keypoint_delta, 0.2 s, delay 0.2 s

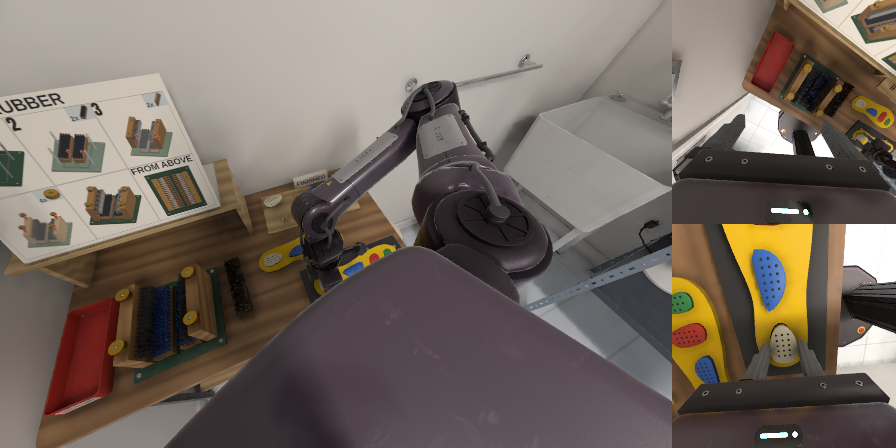R -22 607 234, 1 100 1, 37 0 -93, 40. L -505 227 60, 0 100 0, 66 0 75, 110. Base. Head -49 54. Camera 1447, 0 82 58, 100 0 0

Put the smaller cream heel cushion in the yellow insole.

R500501501503501495499501505 L500500500 B500500500
